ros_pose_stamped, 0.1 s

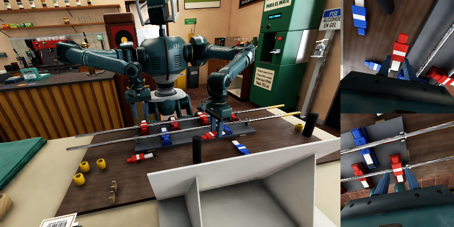R 368 -177 126, 0 0 -100, 1 -100 0, 42. L 542 121 83, 1 0 -100, -98 -17 -1, 33. Base. Camera 1054 -136 438, -90 13 -43, 17 98 -7
right_pose: {position: {x: 0.3677, y: -0.1769, z: 0.1257}, orientation: {x: -1.000, y: -0.003, z: 0.001, w: 0.001}}
right_gripper: {position: 0.0417}
left_pose: {position: {x: 0.5417, y: 0.1205, z: 0.0832}, orientation: {x: -0.766, y: 0.643, z: -0.005, w: 0.005}}
left_gripper: {position: 0.0331}
base: {forward: 0.0000, left: 0.0000, turn_left: 0.000}

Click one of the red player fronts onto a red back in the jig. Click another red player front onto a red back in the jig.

right_pose: {position: {x: 0.3677, y: -0.1767, z: 0.1260}, orientation: {x: -1.000, y: -0.003, z: 0.001, w: 0.000}}
left_pose: {position: {x: 0.4963, y: 0.1573, z: 0.0992}, orientation: {x: -0.861, y: 0.508, z: 0.000, w: 0.000}}
left_gripper: {position: 0.0007}
base: {forward: -0.0001, left: 0.0001, turn_left: 0.000}
